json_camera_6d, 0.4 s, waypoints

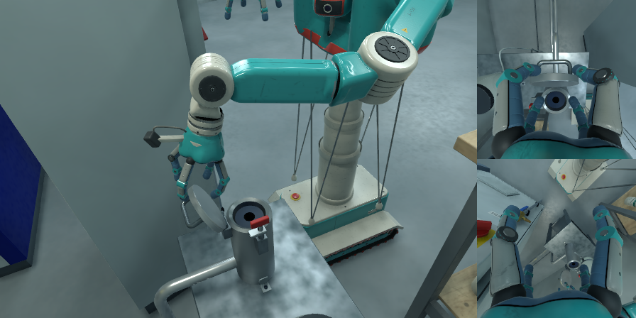R 40 -393 847, 10 75 65, 35 58 -73, 126, tips 0 -73 123, 72 0 123, 0 72 123, -72 0 123. L -82 49 627, -18 81 56, -89 -38 26, 66, tips 0 40 123, 39 0 123, 0 -39 123, -39 0 123. Camera 1394, -10 -75 -65
{"right": {"position": [0.040, -0.393, 0.847], "rotation": [0.929, -0.306, 0.205, 0.354, 0.585, -0.730], "gripper": 0.126, "thumb": [0.000, -0.073, 0.123], "index": [0.072, 0.000, 0.123], "middle": [0.000, 0.072, 0.123], "ring": [-0.072, 0.000, 0.123]}, "left": {"position": [-0.082, 0.049, 0.627], "rotation": [-0.417, 0.448, -0.791, -0.890, -0.377, 0.256], "gripper": 0.066, "thumb": [0.000, 0.040, 0.123], "index": [0.039, 0.000, 0.123], "middle": [0.000, -0.039, 0.123], "ring": [-0.039, 0.000, 0.123]}}

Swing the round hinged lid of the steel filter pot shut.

{"right": {"position": [0.040, -0.393, 0.848], "rotation": [0.929, -0.306, 0.206, 0.354, 0.585, -0.730], "gripper": 0.126, "thumb": [0.000, -0.073, 0.123], "index": [0.072, 0.000, 0.123], "middle": [0.000, 0.072, 0.123], "ring": [-0.072, 0.000, 0.123]}, "left": {"position": [-0.085, 0.052, 0.627], "rotation": [-0.410, 0.445, -0.796, -0.893, -0.375, 0.250], "gripper": 0.067, "thumb": [0.000, 0.040, 0.123], "index": [0.040, 0.000, 0.124], "middle": [0.000, -0.040, 0.124], "ring": [-0.040, 0.000, 0.124]}}
